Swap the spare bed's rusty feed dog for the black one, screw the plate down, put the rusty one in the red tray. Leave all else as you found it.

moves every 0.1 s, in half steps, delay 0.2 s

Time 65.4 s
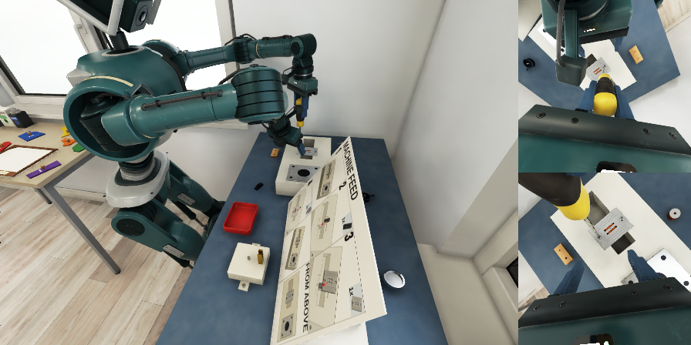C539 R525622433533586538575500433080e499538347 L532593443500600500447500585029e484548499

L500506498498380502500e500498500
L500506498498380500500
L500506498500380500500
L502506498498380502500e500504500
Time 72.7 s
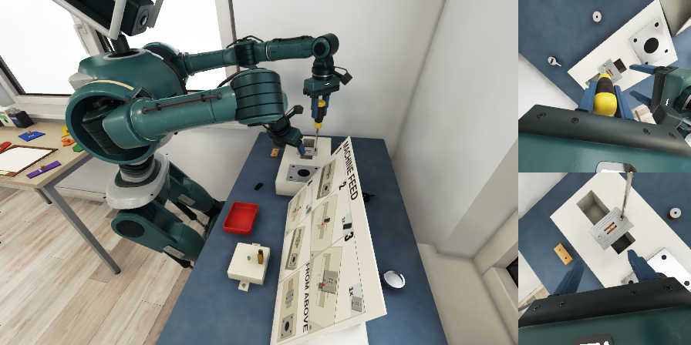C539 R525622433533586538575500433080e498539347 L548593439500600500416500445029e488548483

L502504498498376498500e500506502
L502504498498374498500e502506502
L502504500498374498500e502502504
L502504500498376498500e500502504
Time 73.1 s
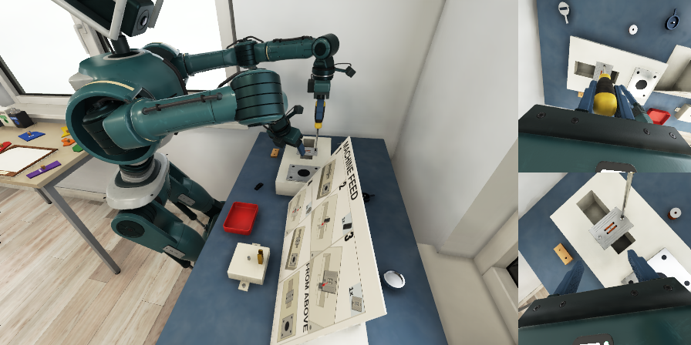C539 R525622433533586538575500433080e498539347 L548594439500600501489501401029e488548483

L502504500498376498500e500502504
L502504500498376498500
L502504500498376498500
L502502500498384498500
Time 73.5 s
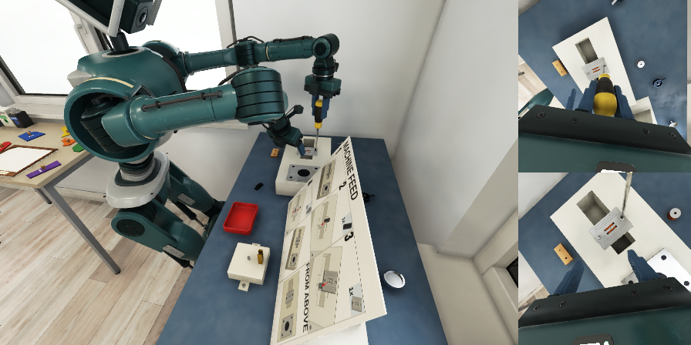C539 R525622433533586538575500433080e499539347 L548594439500600501571501429029e488548483

L502494500500424498500
L502486498500478498500
L502484498500544498500e498486500
L500490498500594500500e498488500
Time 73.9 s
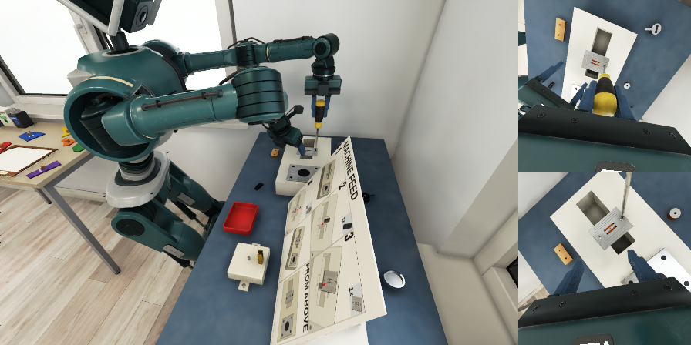C539 R526622433533586538575501433080e499538347 L548593439500600501599500488029e488549483

L500498500500618500500e500496500
L500498498500624500500e500498500
L500502500500624500500e500500500
L500498498500624502500e498496498
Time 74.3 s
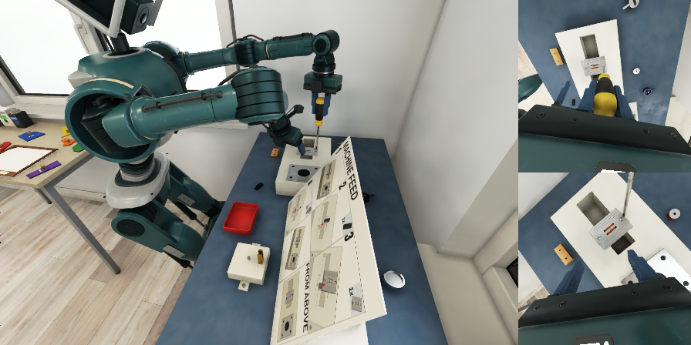C539 R525622433533586538574501433080e498539347 L548592439501600500571499430029e488547483

L500500500500624502500
L500500498500624500500
L498500500500624500500
L498500500500626500500
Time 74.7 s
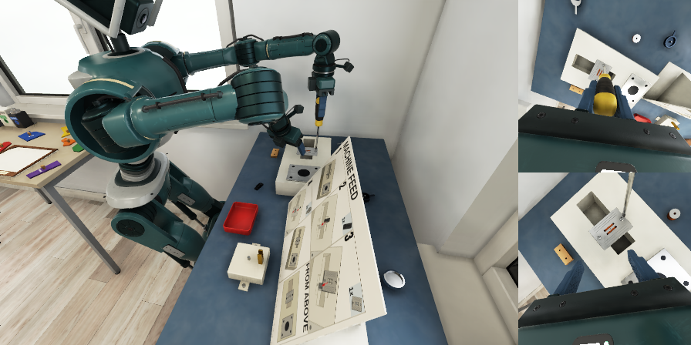C539 R526622433533586538575500433080e498539347 L548591439500600500491500400029e488547483

L498500500500624500500e498494502
L498500500500624500500e498492502
L500498500500624500500e500496500
L498500500500624500500e498500502
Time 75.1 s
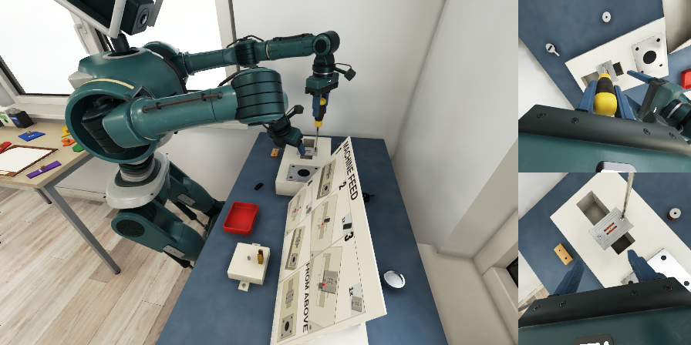C539 R525622433533586538575501433080e498539347 L548592439500600499417499444029e488548483

L498500500500624500500e498498502
L498502502500626498500e499502506
L500496502500626500500e498498502
L498502502500624500500e500500502
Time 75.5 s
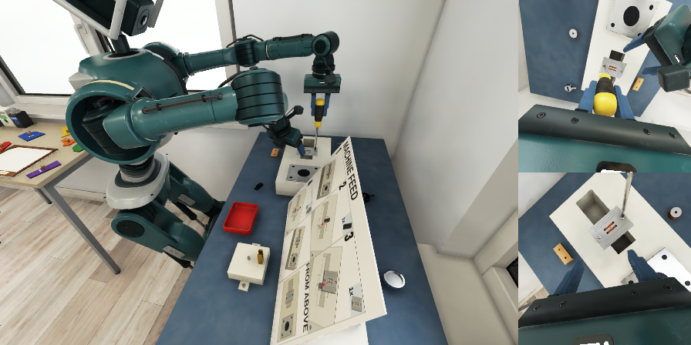C539 R525622433533586538575501433080e498539347 L548592439499600500404499529029e488547483

L500498502500624500500
L500500502500624500500
L502500502500624500500
L502500500500616500500
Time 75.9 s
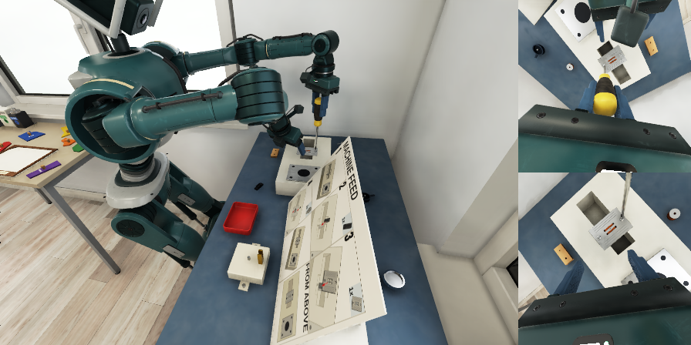C539 R526622433533586538575501433080e498539347 L547591439499600500463500593029e488547484

L500500500500576500500
L500500500e498494502
L500498502500506500500
hold
